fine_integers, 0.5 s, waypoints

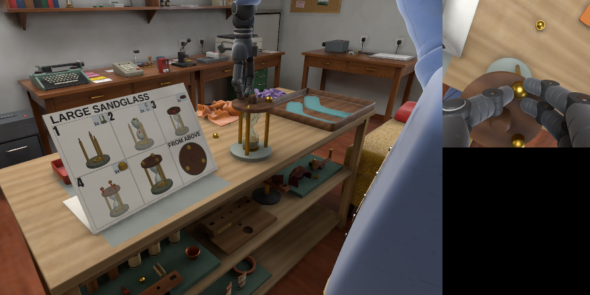R 680 -181 218, 0 0 -100, 38 -92 0, 10, tips 0 -15 176, 15 19 178, -15 17 177. Base. Camera 24 578 493, 63 -64 -44, -71 -70 -1
68008,-18069,21804,30790,6158,48,1030,0,-1496,17564,1517,1867,17774,-1517,1701,17733,0,0,0

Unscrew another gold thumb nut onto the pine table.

67725,-18068,21604,27460,15244,59,0,0,-1323,17532,1517,1470,17688,-1517,1662,17719,4,10,3
